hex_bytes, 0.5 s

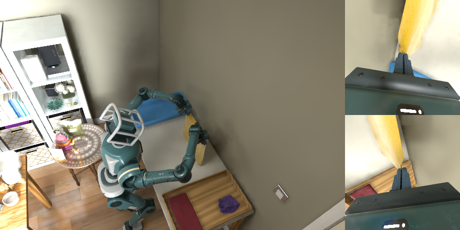R 283 1341 985, 42 89 17, 85 -45 28, 2. L 177 1340 1259, 41 89 17, -82 45 -36, 2. Base. Camera 2451, 3 73 68, 100 -4 0

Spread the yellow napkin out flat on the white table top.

7EE86A7717B37F9780FFF7FD7A477D84E80F863FE8800800800
